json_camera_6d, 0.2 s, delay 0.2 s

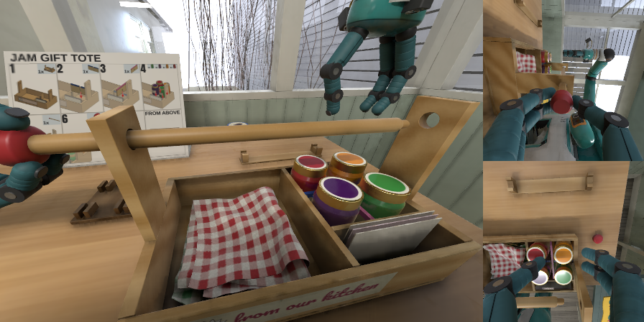R 178 -90 253, 0 87 50, 98 -10 18, 54, tips 0 -36 145, 12 35 146, -12 35 146. L -174 -14 126, 99 -7 15, 2 -87 -50, 20, tips 0 18 145, 12 -19 146, -12 -18 146. Base. Head -10 30. Camera 228, 0 -87 -50
{"right": {"position": [0.178, -0.090, 0.253], "rotation": [-0.202, -0.488, 0.849, 0.979, -0.098, 0.177], "gripper": 0.054, "thumb": [0.000, -0.036, 0.145], "index": [0.012, 0.035, 0.146], "middle": [-0.012, 0.035, 0.146]}, "left": {"position": [-0.174, -0.014, 0.126], "rotation": [-0.168, -0.492, 0.854, 0.016, -0.868, -0.497], "gripper": 0.020, "thumb": [0.000, 0.018, 0.145], "index": [0.012, -0.019, 0.146], "middle": [-0.012, -0.018, 0.146]}, "base": [0.000, 0.000, 0.000], "head": [-0.173, 0.522]}

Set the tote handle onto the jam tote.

{"right": {"position": [0.191, -0.086, 0.258], "rotation": [-0.162, -0.492, 0.856, 0.987, -0.077, 0.143], "gripper": 0.056, "thumb": [0.000, -0.037, 0.145], "index": [0.012, 0.036, 0.146], "middle": [-0.012, 0.035, 0.146]}, "left": {"position": [-0.164, -0.015, 0.127], "rotation": [-0.169, -0.492, 0.854, 0.014, -0.868, -0.497], "gripper": 0.005, "thumb": [0.000, -0.010, 0.131], "index": [0.012, 0.005, 0.135], "middle": [-0.012, 0.005, 0.135]}, "base": [0.000, 0.000, 0.000], "head": [-0.175, 0.522]}
